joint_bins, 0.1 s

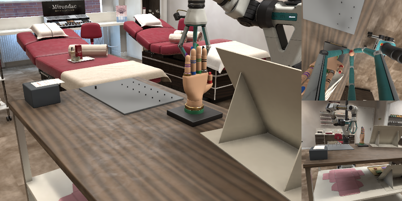R joints 126 23 -118 78 -60 84 62, 591 -57 1017, -1 -2 -100, -96 28 0, 14, tips 0 -14 198, 13 6 198, -10 6 198. Torso joints 278. Base. Camera 1451 761 1285, -59 -74 -33, -78 63 -2

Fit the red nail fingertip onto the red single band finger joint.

130 125 127 127 130 129 143 0 128 128 128 128 128 128 128 128 128 128 128 128 128
